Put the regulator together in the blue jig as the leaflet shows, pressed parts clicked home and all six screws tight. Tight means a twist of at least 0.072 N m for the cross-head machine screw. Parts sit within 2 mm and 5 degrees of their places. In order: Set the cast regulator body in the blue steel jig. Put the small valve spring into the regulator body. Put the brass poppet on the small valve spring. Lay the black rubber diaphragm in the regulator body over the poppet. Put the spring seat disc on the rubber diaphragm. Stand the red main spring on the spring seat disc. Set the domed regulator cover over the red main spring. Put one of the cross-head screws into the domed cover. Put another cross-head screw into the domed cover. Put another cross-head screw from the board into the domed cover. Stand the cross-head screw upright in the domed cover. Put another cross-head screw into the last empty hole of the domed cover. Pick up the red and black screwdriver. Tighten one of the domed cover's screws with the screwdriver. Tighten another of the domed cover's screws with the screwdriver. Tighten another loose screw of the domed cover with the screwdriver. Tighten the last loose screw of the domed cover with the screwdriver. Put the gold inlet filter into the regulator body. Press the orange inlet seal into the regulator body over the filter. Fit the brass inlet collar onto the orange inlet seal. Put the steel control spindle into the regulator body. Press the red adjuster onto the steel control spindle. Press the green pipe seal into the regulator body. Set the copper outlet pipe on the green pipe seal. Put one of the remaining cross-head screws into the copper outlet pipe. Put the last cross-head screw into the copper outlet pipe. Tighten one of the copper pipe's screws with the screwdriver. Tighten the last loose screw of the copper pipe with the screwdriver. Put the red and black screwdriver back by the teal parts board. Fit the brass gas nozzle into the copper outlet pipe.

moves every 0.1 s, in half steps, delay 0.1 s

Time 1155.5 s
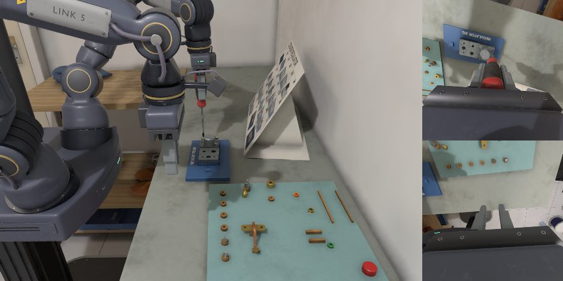C528 R478586369500600500499500400024e404502362 L488588468501600500468500595029e433512522

L497498503500378500500
L496498501500380500500
L494498500500378500500
L496498501500382500500
L497498500500378500500
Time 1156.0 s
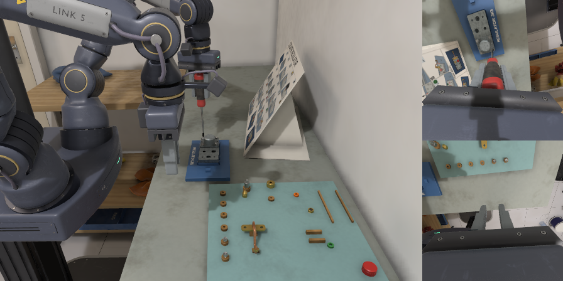C528 R478586369500600500499500400024e404502362 L487588468500600500404500528029e430509518

L497498500500380500500
L496498499500380500500e496492490
L496498499500378500500
L496500499500378500500
L497498497500380500500
